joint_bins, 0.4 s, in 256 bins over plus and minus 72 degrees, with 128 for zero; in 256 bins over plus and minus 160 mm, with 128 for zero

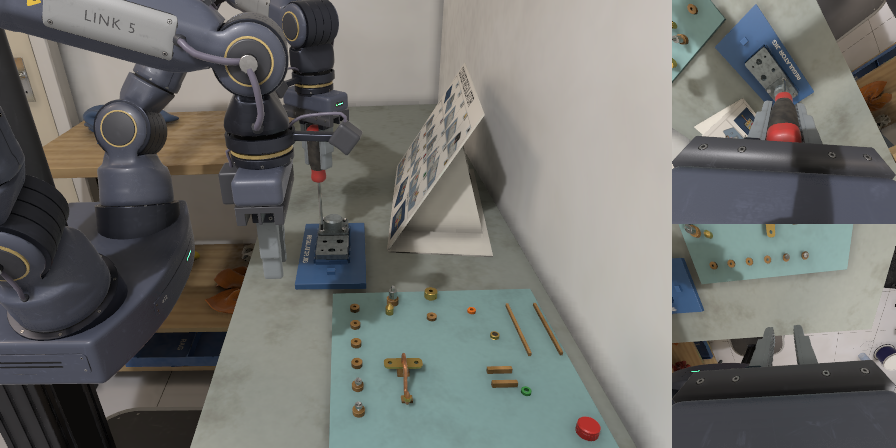R joints -6 9 -6 102 -20 71 6, 406 -276 1047, 0 0 -100, 1 -100 0, 24. L joints 0 31 38 94 -36 77 -84, 436 76 1032, 0 1 -100, -74 67 0, 29. Torso joints 505. Base. Camera 498 -761 1350, -4 88 -47, 100 2 -4

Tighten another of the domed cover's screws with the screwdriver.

128 128 128 128 128 128 128 56 139 134 146 127 119 134 53 3 128 128 128 128
